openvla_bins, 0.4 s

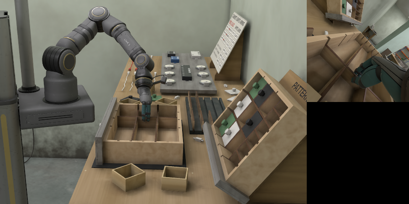R -24 61 1517, 0 96 26, -3 26 -96, 0, tips 12 32 104, 18 45 105, 3 45 105. Base. Camera 593, 1 -95 -32

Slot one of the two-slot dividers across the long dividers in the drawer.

128 128 128 128 128 128 19 127 117 131 129 137 130 128 134 129 128 128 128
